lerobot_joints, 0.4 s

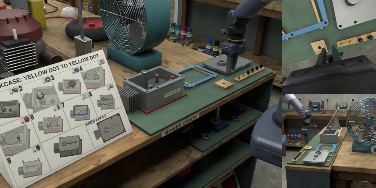R joints 34 31 99 0 49 -22, 392 -223 84, 1 0 -100, -22 -97 0, 21. Torso joints 528. Base. Camera -48 1046 653, 52 -71 -48, -81 -59 0
{"j1.pos": 34.1, "j2.pos": 31.3, "j3.pos": 99.4, "j4.pos": 0.5, "j5.pos": 49.0, "j6.pos": -21.5, "grip.pos": 19, "t1.pos": 528.0, "forward.pos": 0.0, "left.pos": 0.0, "turn_left.pos": 0.0}

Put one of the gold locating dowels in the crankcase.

{"j1.pos": 40.3, "j2.pos": 34.6, "j3.pos": 99.2, "j4.pos": 0.1, "j5.pos": 45.9, "j6.pos": -27.4, "grip.pos": 19, "t1.pos": 528.0, "forward.pos": 0.0, "left.pos": 0.1, "turn_left.pos": 0.0}
